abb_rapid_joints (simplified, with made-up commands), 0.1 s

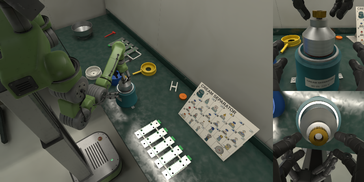R joints -34 -14 80 48 118 151 -127, 430 39 1038, 0 0 -100, 15 -99 0, 57, tips 19 -37 147, 18 36 147, -18 36 147, -18 -36 146. L joints -74 -53 33 92 67 78 -5, 361 52 969, 99 -13 -11, -13 -99 0, 123, tips 18 70 147, 18 -69 147, -18 -69 146, -18 69 146. Torso joints 812. Base. Camera 58 -735 1919, 34 54 -77, 83 -55 -2
T_ROB_R: MoveAbsJ [-34.0,-14.1,80.0,47.9,117.6,150.7,-127.0], v10, fine, tool0;
T_ROB_R: g_MoveTo 56.8;
T_ROB_R: Set_thumb [18.9,-36.6,146.5];
T_ROB_R: Set_index [18.4,36.2,146.7];
T_ROB_R: Set_middle [-18.4,35.6,146.6];
T_ROB_R: Set_ring [-18.4,-35.7,146.4];
T_ROB_L: MoveAbsJ [-73.9,-53.2,32.5,92.3,66.5,77.6,-4.6], v10, fine, tool0;
T_ROB_L: g_MoveTo 123.0;
T_ROB_L: Set_thumb [18.4,69.5,146.8];
T_ROB_L: Set_index [18.4,-69.4,146.6];
T_ROB_L: Set_middle [-18.4,-69.2,146.4];
T_ROB_L: Set_ring [-18.4,69.4,146.3];
Set_torso [812.1];
Set_base [0.0,0.0,0.0];

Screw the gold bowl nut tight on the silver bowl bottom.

T_ROB_R: MoveAbsJ [-34.0,-14.1,79.2,48.5,118.1,150.2,-126.6], v40, fine, tool0;
T_ROB_R: g_MoveTo 56.3;
T_ROB_R: Set_thumb [18.9,-36.4,146.5];
T_ROB_R: Set_index [18.4,36.5,146.7];
T_ROB_R: Set_middle [-18.4,35.2,146.3];
T_ROB_R: Set_ring [-18.4,-35.6,146.3];
T_ROB_L: MoveAbsJ [-73.9,-53.0,32.5,91.6,66.4,77.7,-4.1], v30, fine, tool0;
T_ROB_L: g_MoveTo 121.4;
T_ROB_L: Set_thumb [18.4,68.0,146.8];
T_ROB_L: Set_index [18.4,-67.9,146.6];
T_ROB_L: Set_middle [-18.4,-67.7,146.4];
T_ROB_L: Set_ring [-18.4,67.4,146.3];
Set_torso [815.5];
Set_base [0.0,-0.1,0.0];
